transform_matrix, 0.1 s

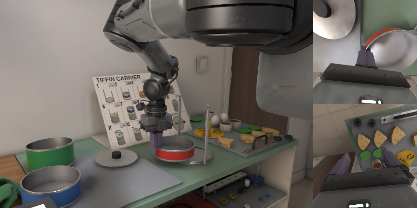R 481 -619 152, 0 1 -100, 0 100 1, 94. L 546 -39 53, 0 0 -100, -15 -99 0, 4. Base. Camera -148 489 414, 77 -59 -23, -60 -80 1
right matrix: -1.000 0.004 0.001 0.481 0.004 1.000 0.005 -0.619 -0.001 0.005 -1.000 0.152; gripper: 0.094
left matrix: 0.989 -0.148 0.002 0.546 -0.148 -0.989 0.004 -0.039 0.001 -0.004 -1.000 0.053; gripper: 0.004
base: 0.000 0.000 0.000

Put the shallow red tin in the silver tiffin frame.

right matrix: -1.000 0.004 0.001 0.481 0.004 1.000 0.005 -0.619 -0.001 0.005 -1.000 0.151
left matrix: 0.989 -0.148 0.001 0.545 -0.148 -0.989 0.000 -0.047 0.001 -0.001 -1.000 0.053; gripper: 0.000
